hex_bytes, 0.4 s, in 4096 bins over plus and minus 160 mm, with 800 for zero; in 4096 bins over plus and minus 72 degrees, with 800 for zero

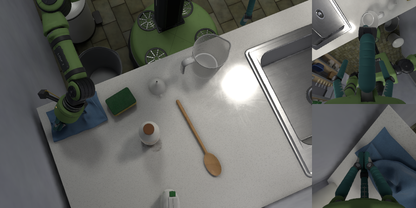R -338 1115 164, -52 77 -38, -21 32 92, 3. L 220 732 419, 0 100 0, -92 0 -39, 102. Camera 2055, 0 98 21, 100 0 0

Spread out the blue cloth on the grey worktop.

8EC8ED7AE71188E95AFFF800800800800800800000
